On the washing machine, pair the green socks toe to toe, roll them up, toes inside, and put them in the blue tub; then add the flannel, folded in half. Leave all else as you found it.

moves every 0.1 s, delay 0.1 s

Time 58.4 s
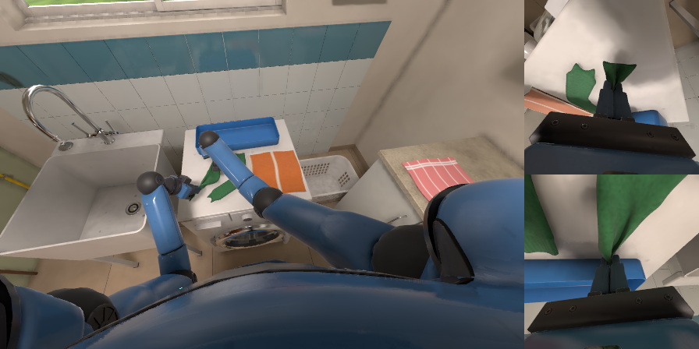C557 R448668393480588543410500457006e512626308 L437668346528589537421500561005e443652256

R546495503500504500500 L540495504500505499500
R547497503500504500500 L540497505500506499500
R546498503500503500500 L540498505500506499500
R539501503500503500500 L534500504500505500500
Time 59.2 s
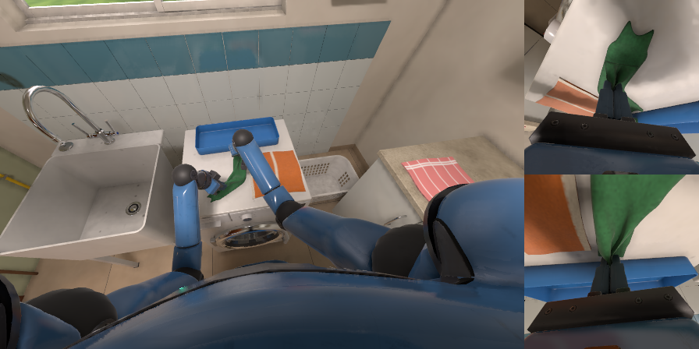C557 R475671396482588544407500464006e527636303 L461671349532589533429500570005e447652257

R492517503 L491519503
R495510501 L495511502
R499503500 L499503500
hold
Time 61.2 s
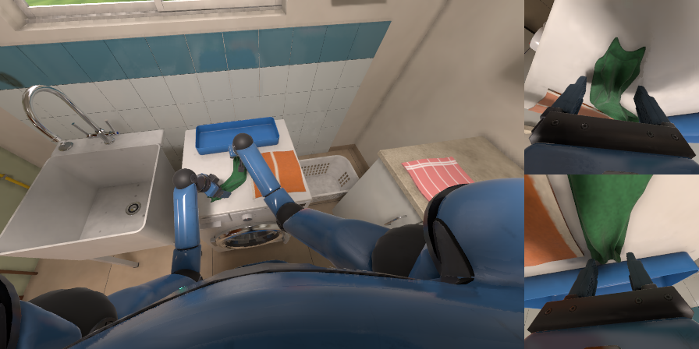C557 R474667395474584549404484476050e529639300 L459678350533589532429501570082e447652256

R506466491499520529500 L500506499501500500460
R507471491498520532500 L500503500500500500460
R509476491496521535500 L500502500500500500460
R511481491493522538500
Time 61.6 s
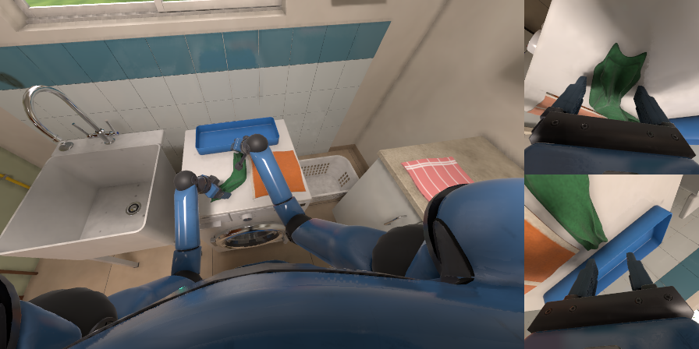C557 R476654391454568557420441506050e537645292 L459679350532589533429500570081e447652255

R513483491491522540500 L500502500499500500460
R513484490489521541500 L500502500499500500490
R512485491487520542500 L500502501500500500490
R513484491485518542500 L501502500500500500490
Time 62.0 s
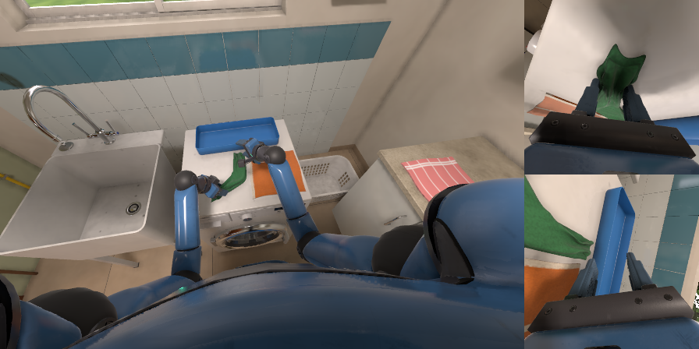C557 R482646386439545565475411537050e546650279 L459679350532589533429500570042e447652255

R514484490483516543500 L501502500500500500490
R513484490482515544500 L503502499499501499460
R513484490481513544500 L503502499499501499460
R514484490481511544500 L502502499500500500490
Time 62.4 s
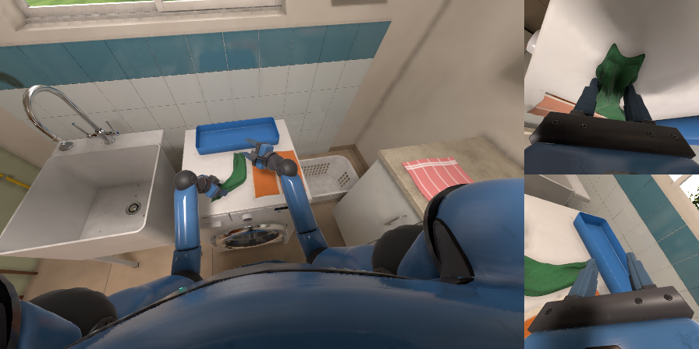C557 R488639382433520571541430559050e552653268 L459679350532589533429500570032e447652256

R512486492483509539500 L502502499500500500490
R507492496490505522500 L501502500499500499490
R502498499 L501502500499500499490
L501502500500500500490
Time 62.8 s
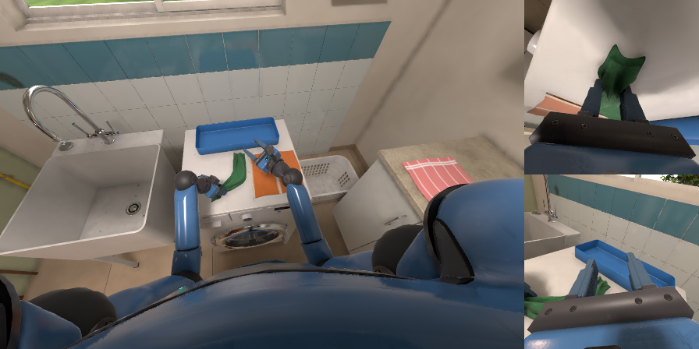C557 R491635379434508575567460563050e554653262 L459679350532589533429500570018e447652255

L502502499500500500491
L501502500500500500493
L501502500499501499492
L502502499499501499490
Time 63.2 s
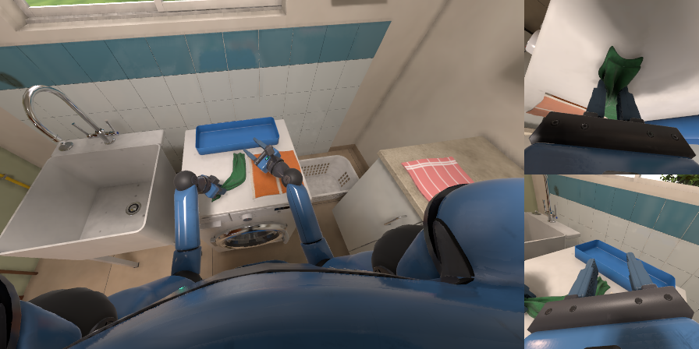C557 R491636379434508575567460563050e554653262 L459679350532589533429500570010e447652255

L502502500500500500495
hold
hold
L501502500499500499494
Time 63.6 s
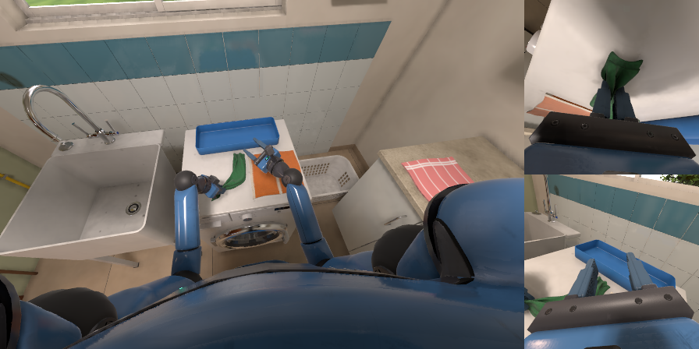C557 R491636379434508575566460563050e554653262 L459679350532589533429500570008e447652255

hold
L500502501500500500500
hold
hold
hold
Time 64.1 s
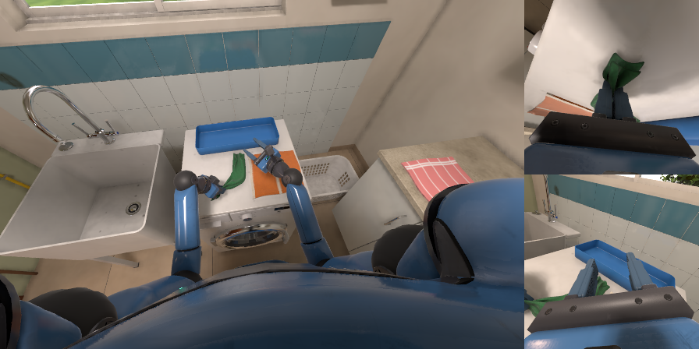C557 R491636379434508575566460563050e554653262 L459679350532589533429500570008e447652255

hold
R499500501
hold
R499500501
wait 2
R484503492490498516500 L497483507502499500500
R467505483480496532500 L494463513504497499500
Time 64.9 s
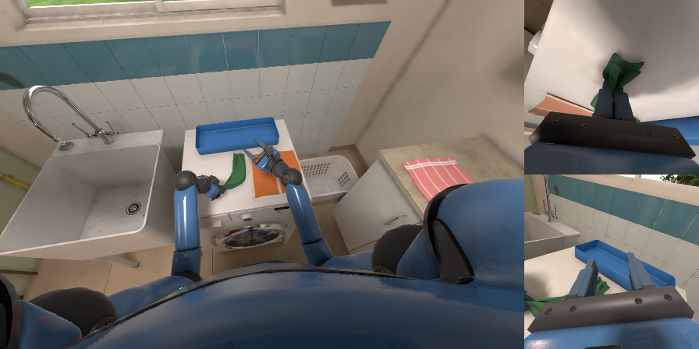C557 R490635379433507574568463564050e553653262 L459678350532589533429500570008e447652256

R462505479476496536500 L491455517505496499500
R462505479474495536500 L488457519505496499500
R462505479473494535500 L484460526505497499500
R463504480473494533500 L479463534505497499500
